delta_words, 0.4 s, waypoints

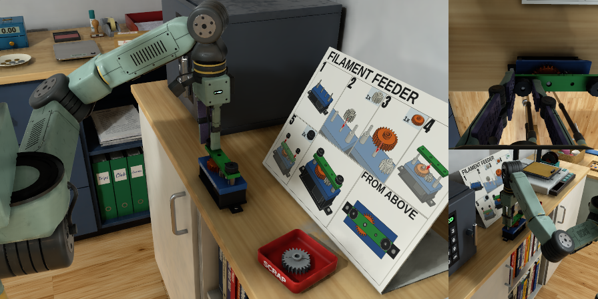R -27 446 824, 1 100 0, 37 -1 -93, 24. Base. Camera 1405, 0 50 87, 100 0 0

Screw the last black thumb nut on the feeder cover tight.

R cw 1 open 14 B500500500
